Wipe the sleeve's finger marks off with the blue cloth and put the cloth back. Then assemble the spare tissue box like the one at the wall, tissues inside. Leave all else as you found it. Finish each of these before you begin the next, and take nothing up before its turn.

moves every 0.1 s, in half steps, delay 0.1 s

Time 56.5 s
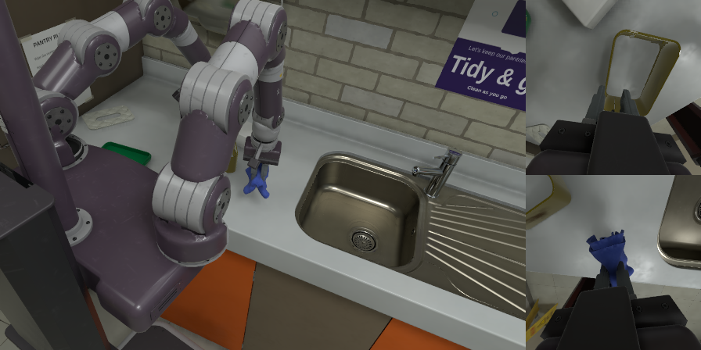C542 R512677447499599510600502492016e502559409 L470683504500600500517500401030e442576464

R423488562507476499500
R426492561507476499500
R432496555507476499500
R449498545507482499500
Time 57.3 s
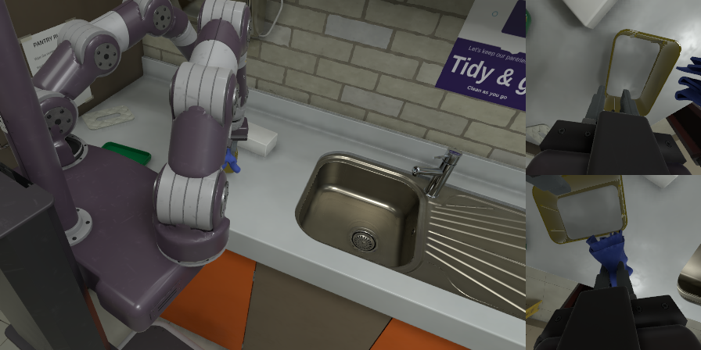C542 R491675467497599517599501515015e487562416 L470683504500600500517500401030e442576464

hold
R499498497501496498500
hold
hold
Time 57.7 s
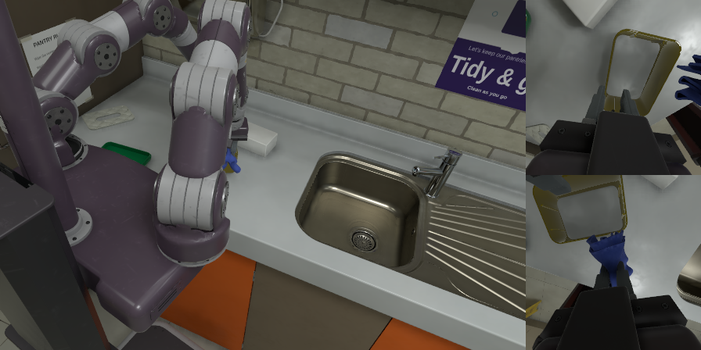C542 R491675466497599517599500516015e487562416 L470683504500600500517500401030e442576464

L502498497
hold
hold
hold
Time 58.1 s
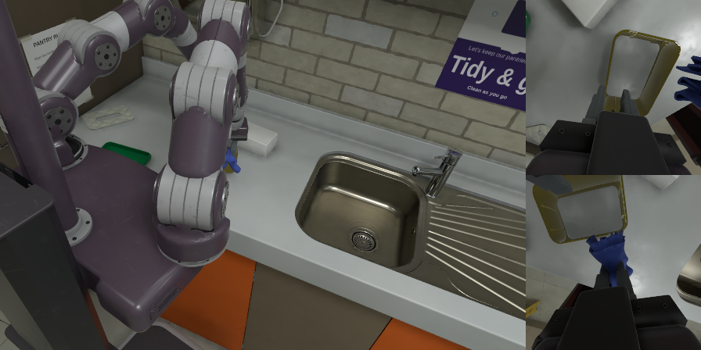C542 R491675466497599517599500516015e487562416 L470683504500600500517500401030e442576464

L505510507498502499500
L509524517
L510540519496502500500
L509548517
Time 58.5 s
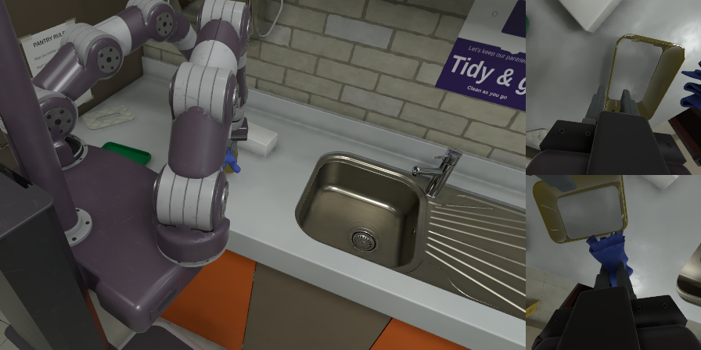C542 R491675466497598517599500516015e487562416 L471687507500600498516498401030e442580466

L507546508
L503536499
L500518496
hold
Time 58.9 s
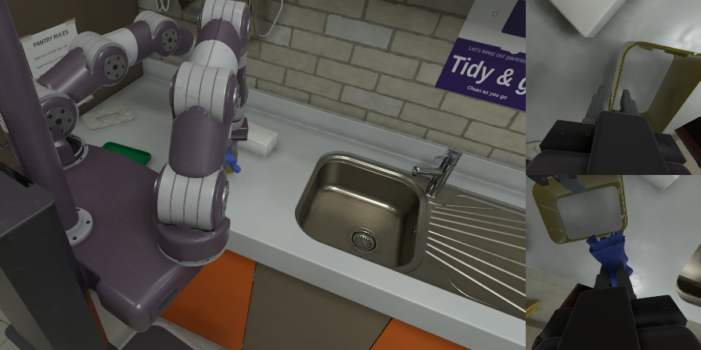C542 R491675467497599517599500516015e487562416 L472696508500600497515497401030e444590469

hold
L499498497500500500470
L499500497
hold
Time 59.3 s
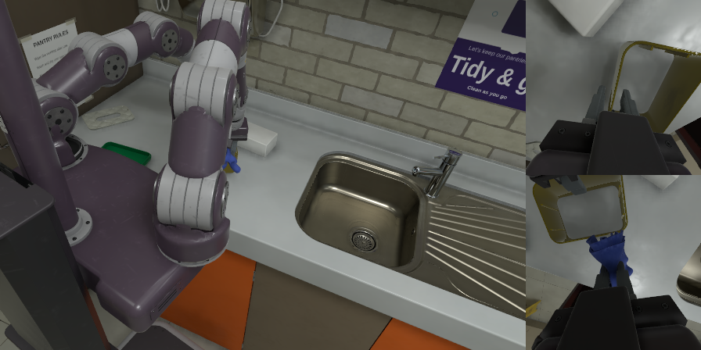C542 R491675466497599517599500516015e487562416 L472696508500600497515497401015e444590469

hold
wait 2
R500508496
R503526490
R505548487502498501500
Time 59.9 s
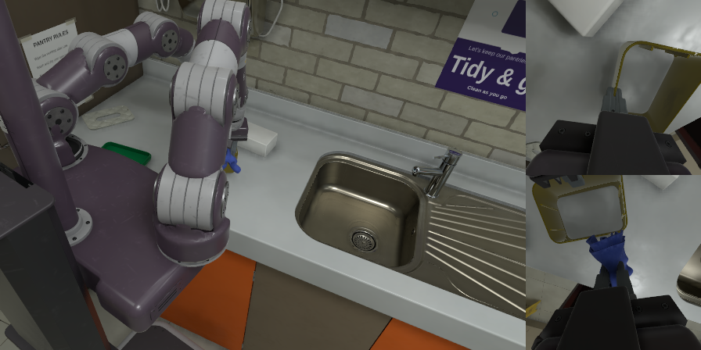C542 R491676466497599517599500516015e487562416 L472696508500600497515497401002e444590469

R504568489
R500572500
R496562516
R493548528
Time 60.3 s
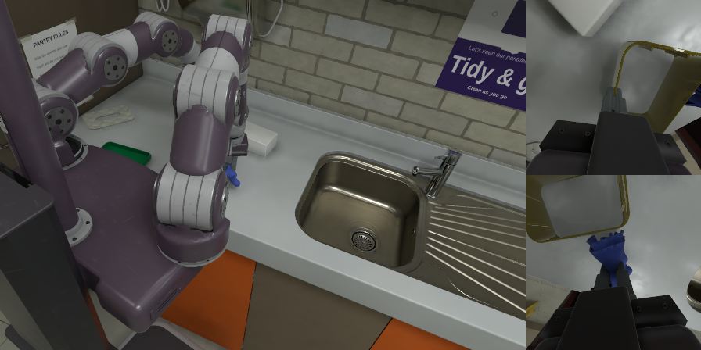C542 R491690465497598517599501516015e489572421 L472696508500600497515497401002e444590469

R493536537
R487522534
R479510525
R468502512
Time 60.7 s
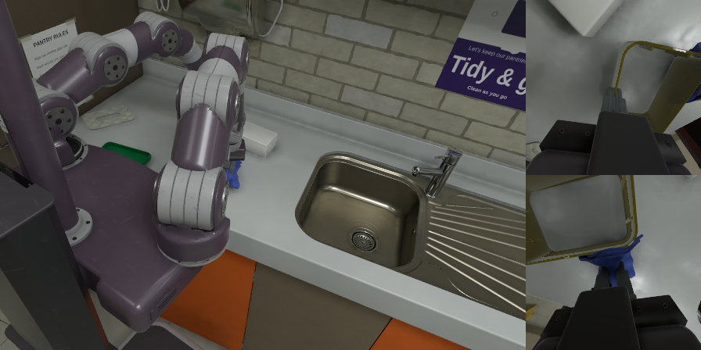C542 R490698472497599517599500516015e488582427 L472696508500600497515497401002e444590469

R455498498
R446496490
R441496490
R442496492
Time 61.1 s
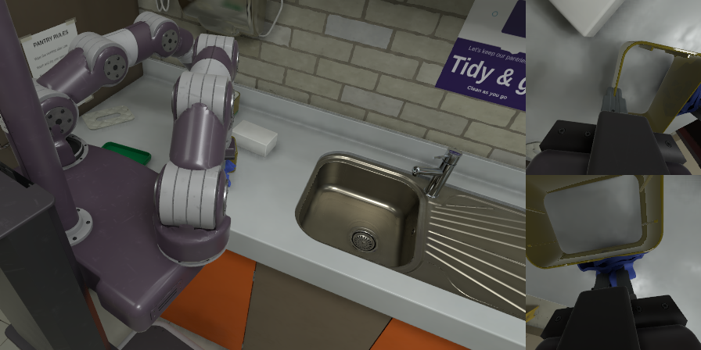C542 R481699473497598517599500516015e482582427 L472696509500600497515497401002e444590469

R444498493
R449500492
R457502494
R479506497
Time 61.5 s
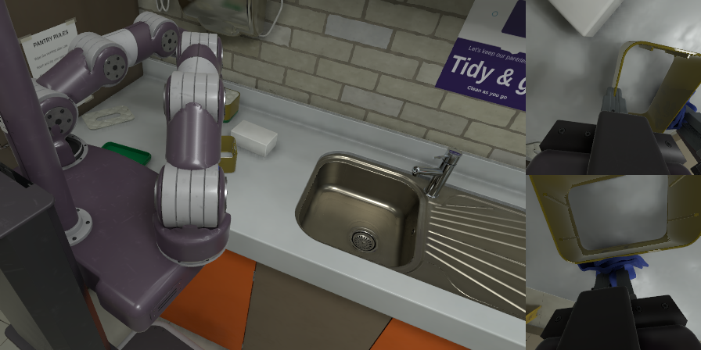C542 R470699471497598517599500516015e474582427 L472696508500600497514497401002e444590469

R503508502
R528506504
R544502507
R555498508
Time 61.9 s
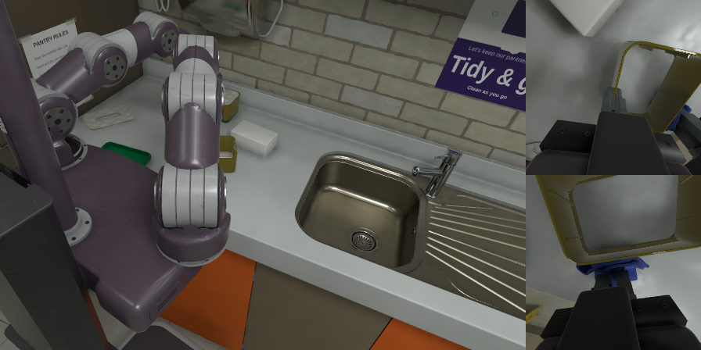C542 R470701471497598517599500516015e474583427 L472696509500600497515497401002e444590469

R557496509
R557498509
R557498509
R551496508
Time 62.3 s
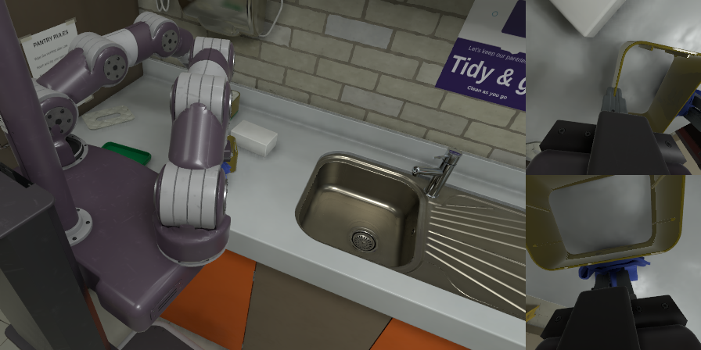C542 R481701473496598517599501516015e482584428 L472696509500600497516497401002e444590469

R540496507
R528496504
hold
L499500495
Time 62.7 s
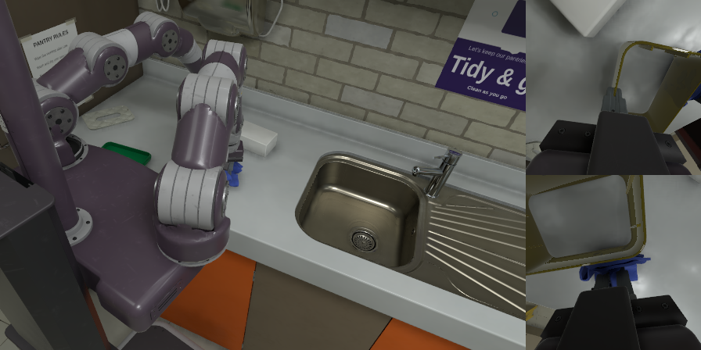C542 R489701474496598517599501516015e487585428 L472696509500600497516497401002e444590469

hold
hold
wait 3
R499498497500498500500
R500494491
